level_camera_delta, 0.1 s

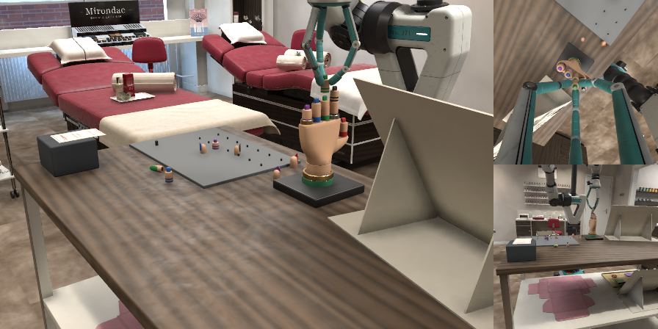R 157 189 1048, 0 100 1, 77 0 64, 12, tips 0 -14 198, 11 6 198, -9 5 197. Base. Camera 1285, -1 33 94, 100 2 0

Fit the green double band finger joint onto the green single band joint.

R500502500500501501488t500511496i487490494m512492495 B500500500
